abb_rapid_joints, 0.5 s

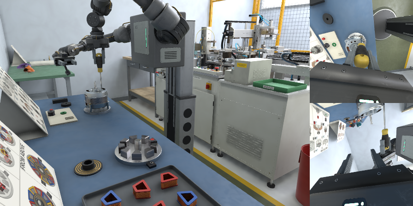R joints 72 53 -88 97 -13 55 64, 506 -152 240, -17 98 -6, -98 -17 0, 55. L joints 133 -6 -110 116 -48 27 -75, 362 -31 253, 0 0 -100, -94 35 0, 32. Torso joints 794. Base. Camera 595 1175 390, -40 -87 -30, -91 42 -1
T_ROB_R: MoveAbsJ [72.3,53.3,-88.0,96.6,-12.9,54.6,63.7], vmax, fine, tool0;
T_ROB_R: g_MoveTo 55.3;
T_ROB_L: MoveAbsJ [132.6,-6.5,-110.5,116.1,-48.3,27.3,-75.2], vmax, fine, tool0;
T_ROB_L: g_MoveTo 32.4;
Set_torso [793.9];
Set_base [0.0,0.0,0.0];

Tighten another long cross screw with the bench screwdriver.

T_ROB_R: MoveAbsJ [72.4,53.3,-87.9,96.7,-13.0,54.6,63.8], vmax, fine, tool0;
T_ROB_L: MoveAbsJ [128.2,-5.2,-105.4,115.6,-55.8,26.2,-5.7], vmax, fine, tool0;
T_ROB_L: g_MoveTo 0.2;
Set_base [0.1,0.0,0.0];
